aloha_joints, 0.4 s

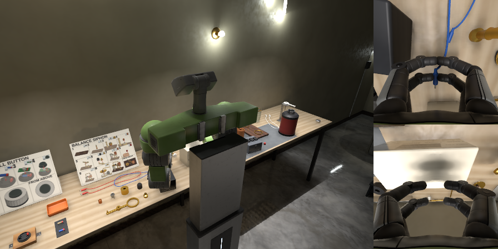R joints 16 -13 79 60 125 147 17, 530 -311 214, 26 0 -97, 0 100 0, 30, tips 18 -23 130, 18 22 130, -18 22 130, -18 -22 130. L joints -33 9 64 21 35 -123 -109, 507 -43 62, 1 16 -99, 100 -6 0, 0, tips 19 6 130, 18 -3 130, -18 -10 129, -18 10 129. Torso joints 737. Base. Camera -718 546 1085, 75 -48 -45, -54 -84 -1
[-0.584, 0.163, 1.119, 0.369, 0.603, -2.140, -1.895, 0.00, 0.019, 0.006, 0.130, 0.018, -0.003, 0.130, -0.018, -0.010, 0.129, -0.018, 0.010, 0.129, 0.283, -0.220, 1.381, 1.050, 2.185, 2.560, 0.298, 0.23, 0.018, -0.023, 0.130, 0.018, 0.022, 0.130, -0.018, 0.022, 0.130, -0.018, -0.022, 0.130, 0.737, 0.000, 0.000, 0.000]

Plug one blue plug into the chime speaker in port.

[-0.499, -0.015, 1.346, 0.470, 0.702, -2.156, -1.835, 0.00, 0.019, -0.006, 0.121, 0.018, 0.015, 0.116, -0.018, 0.007, 0.117, -0.018, -0.008, 0.117, 0.282, -0.222, 1.382, 1.052, 2.184, 2.560, 0.298, 0.23, 0.018, -0.023, 0.130, 0.018, 0.023, 0.130, -0.018, 0.023, 0.130, -0.018, -0.023, 0.130, 0.737, 0.000, 0.000, 0.000]
